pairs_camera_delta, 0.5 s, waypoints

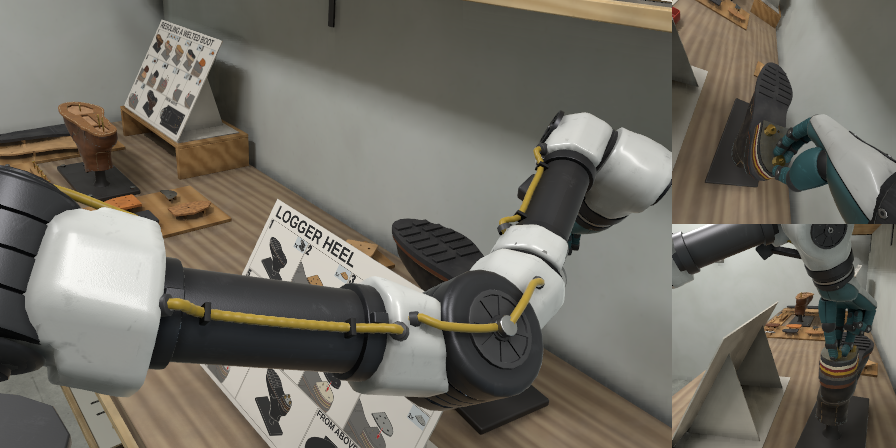R 276 74 829, -4 90 44, -18 -44 88, 10, tips 14 34 125, 24 59 126, 6 58 125, -10 43 56, -22 42 51. Base. Camera 658, 4 -90 -44

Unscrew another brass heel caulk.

position x=-2 y=+0 z=+0 rotation rx=-1.5 ry=+38.3 rz=+19.1 grip=+13 thumb thumb_x=+1 thumb_y=-6 thumb_z=+0 index index_x=+0 index_y=+6 index_z=+0 middle middle_x=+0 middle_y=+8 middle_z=+0 ring ring_x=+0 ring_y=-2 ring_z=+6 little little_x=+0 little_y=-1 little_z=+3 | base forward=+0 left=+0 turn_left=+0.0
